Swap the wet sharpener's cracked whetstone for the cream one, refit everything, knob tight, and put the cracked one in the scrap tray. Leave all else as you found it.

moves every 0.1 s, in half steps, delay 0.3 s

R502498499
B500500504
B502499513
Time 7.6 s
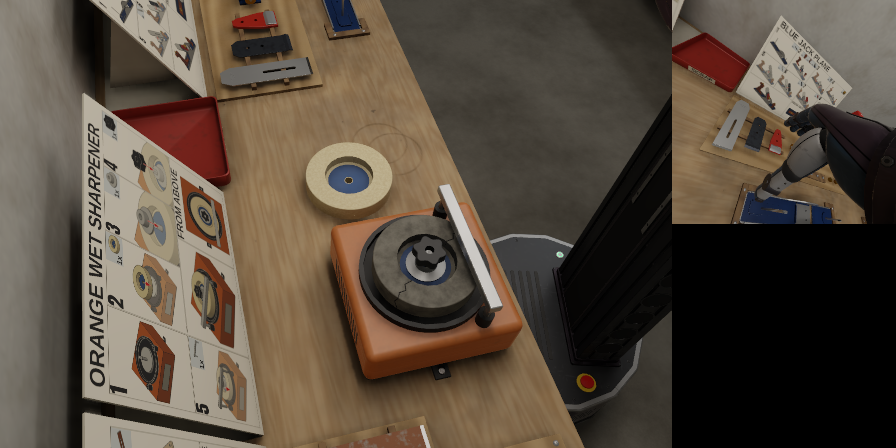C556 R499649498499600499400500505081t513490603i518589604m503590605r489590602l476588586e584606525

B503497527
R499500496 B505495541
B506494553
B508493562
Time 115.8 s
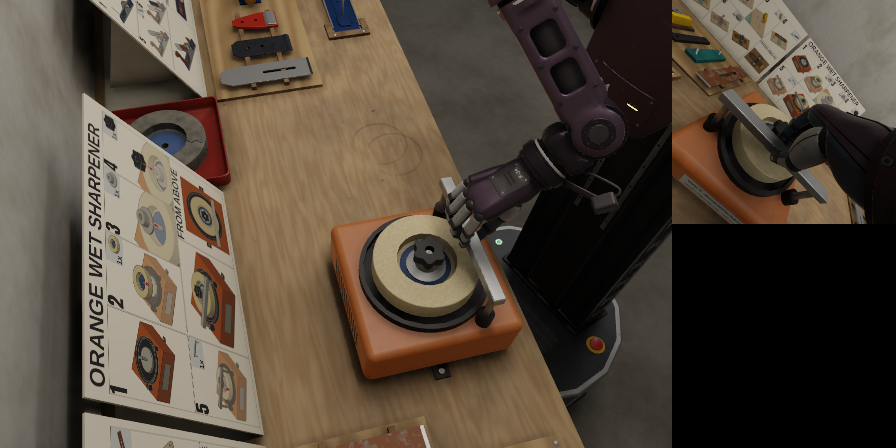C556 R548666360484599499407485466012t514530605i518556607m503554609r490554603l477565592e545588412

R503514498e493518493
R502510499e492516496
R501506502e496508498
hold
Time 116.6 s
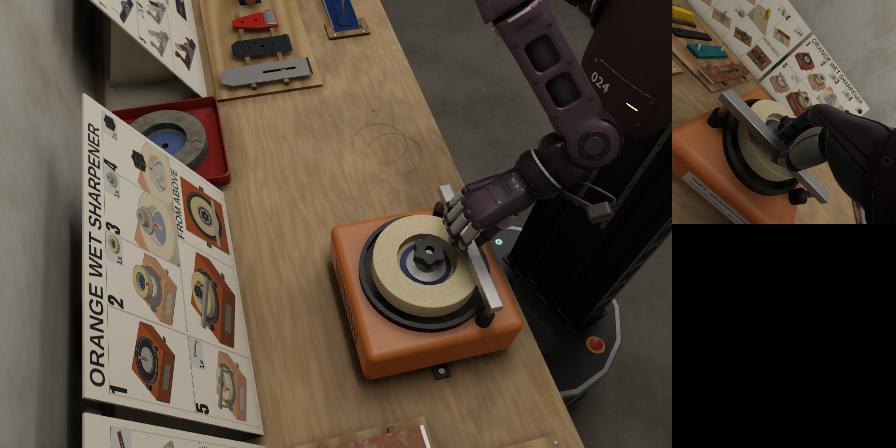C556 R549670359484599499407485466012t514530605i518556607m503554609r490554603l477565592e544592410

Rt500499500i500499500m500499500r500499500
R502498499t500498500i500502500m500502500r500502500l500502500
R502492499t500498499i500505499m500505499r500505500l500505500
R502474499t500492499i500509498m501507497r500509500l500509500
R503450501t499483499i499514498m500512497r500514500l500516497e519456521
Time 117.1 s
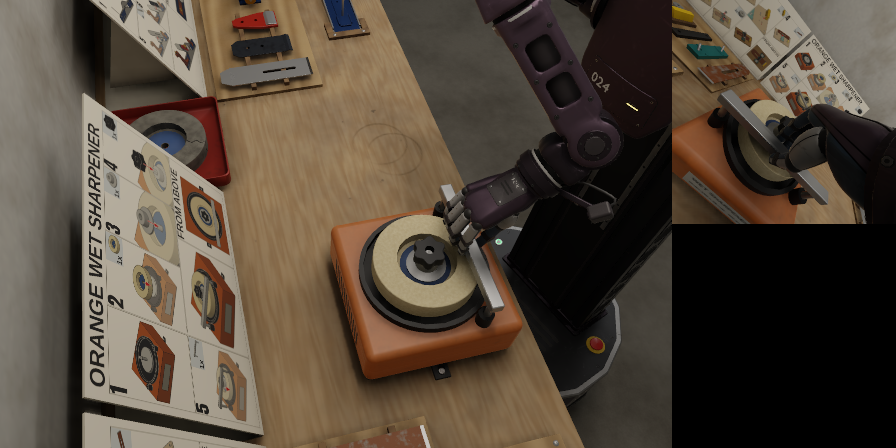C556 R549670359484599499407485466016t514527605i518556608m503554609r490554603l477565592e544592410

R508424509501498497500t499486500i499509499m500511498r500510500l500510497e539422537
R515408516502494492500r500505499l500502499e553402556
R525402527500488486500i500499500m500502500l500496502e541410576
R531408532501482483500l500494502e516438586
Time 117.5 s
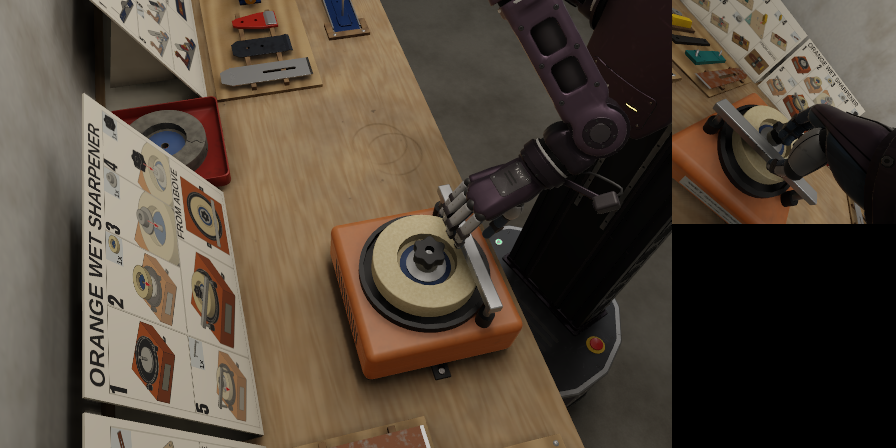C556 R549661360485599499407486466042t513513605i517569606m503566606r490568603l477580590e548583414

R530428531501482483500m500499500l500493501
R522450522503486486500l500496500
R514472510502492492500l500498500
R508488502l500498500
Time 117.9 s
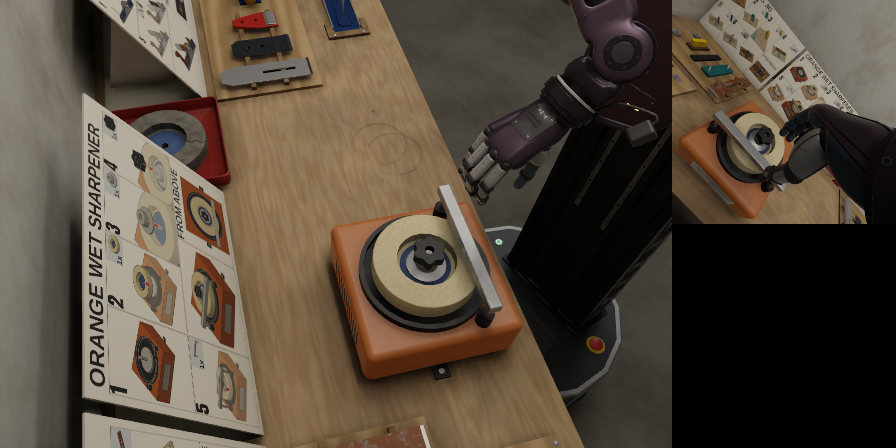C556 R554645365494600498410494458045t512511605i517568606m503568606r490568602l477574592e553570426

hold
hold
hold
hold
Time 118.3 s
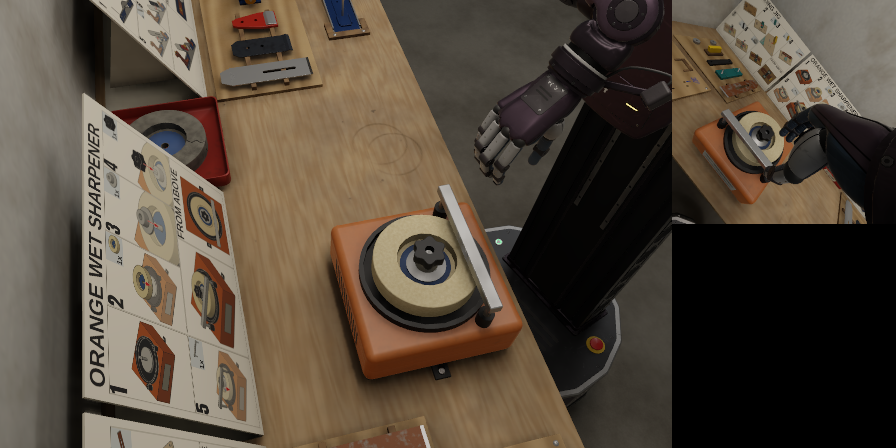C556 R556640367499600499412499453045t512510605i517568606m503568606r490568602l477570592e552569434

hold
hold
hold
hold
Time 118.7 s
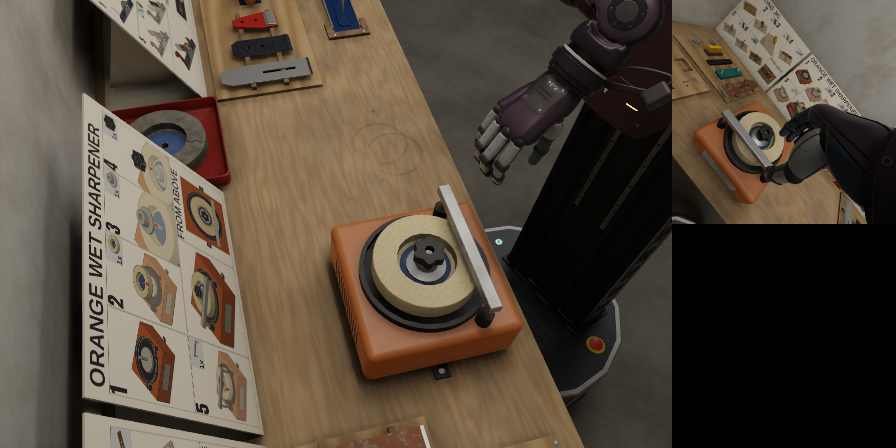C556 R556640367499600499412499453045t512510605i517568606m503568606r490568602l477569592e552569434

hold
hold
hold
hold
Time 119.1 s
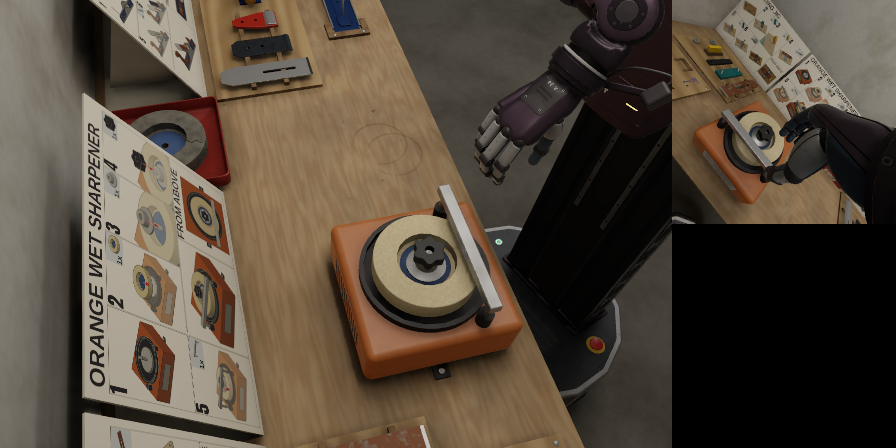C556 R556640367499600499412499453045t512510605i517568606m503568606r490568602l477569592e552569434

done
